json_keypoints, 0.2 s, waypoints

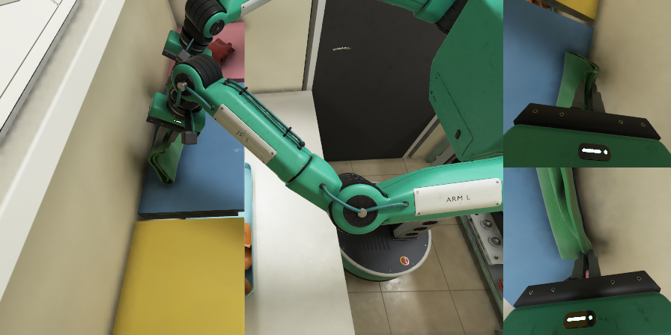R 874 -113 534, 60 4 -80, 80 -4 60, 6. L 875 98 535, 60 7 -80, 80 0 60, 10. Base. Camera 631 468 1027, 6 -50 -86, -100 2 -8
{"right": {"points": [802.2, -117.6, 630.0, 863.7, -112.8, 526.3, 884.7, -113.9, 541.9]}, "left": {"points": [802.8, 89.8, 630.5, 886.9, 97.8, 543.9, 862.6, 97.8, 525.6]}, "base": [0.0, 0.0, 0.000]}

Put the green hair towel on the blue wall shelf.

{"right": {"points": [793.1, -117.3, 615.6, 850.6, -112.3, 509.7, 870.8, -113.4, 523.5]}, "left": {"points": [794.2, 90.7, 617.5, 872.5, 98.5, 526.0, 850.9, 98.4, 511.2]}}
